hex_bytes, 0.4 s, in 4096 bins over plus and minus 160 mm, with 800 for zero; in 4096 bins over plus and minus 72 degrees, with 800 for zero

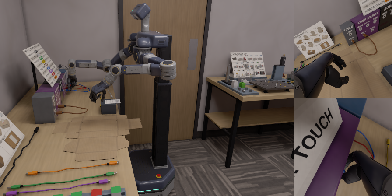R -677 610 1835, -13 89 -43, -9 42 90, 9, tips 14 34 124, 24 56 125, 6 59 125, -10 43 56, -22 42 51. L -295 494 1282, -6 98 20, 96 0 27, 28, tips 15 -25 124, 24 -68 125, 6 -69 125, -10 -40 66, -21 -39 60. Base. Camera 667, 1 35 94, 100 -2 0

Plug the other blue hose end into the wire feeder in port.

8627EA822800800800FFF8168867B27F17BB7E27F67C07D97F58127FF8008008007FF8047FE800800800B4A800800800800800800800800800800800800800800800800800800
